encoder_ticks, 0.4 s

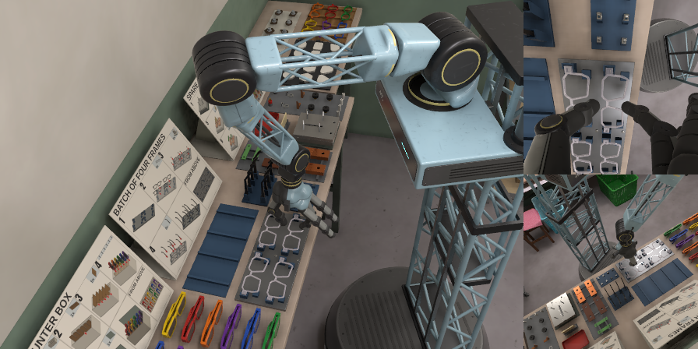R joints -11 77 -20 130 -39 -32 -117, 406 -79 65, 0 0 -100, -92 38 0, 37, tips 0 -31 176, 30 124 157, 0 29 178, -30 124 157. Torso joints 857. Camera 532 1026 1390, -3 -71 -71, -99 11 -7
1927,2921,1825,3523,1607,1686,716,37,0,-31,176,30,124,157,0,29,178,-30,124,157,857

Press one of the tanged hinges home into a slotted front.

1939,2914,1811,3540,1592,1673,707,37,0,-31,176,30,124,157,0,29,178,-30,124,157,857
